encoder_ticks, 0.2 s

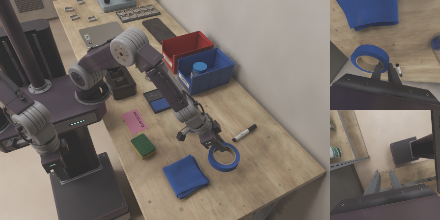R joints -32 20 102 0 57 -56, 367 5 152, 0 0 -100, -100 3 0, 30. L joints 33 42 94 -57 24 84, 466 554 81, 21 54 -82, -93 37 1, 20. Torso joints 699. Camera 872 110 893, -60 30 -74, 44 90 1
1685,2280,3211,2048,2702,1409,30,2419,2530,3115,1405,2324,3007,20,699

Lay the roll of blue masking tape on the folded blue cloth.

1685,2279,3213,2049,2700,1409,30,2346,2472,3233,1310,2338,3175,0,699
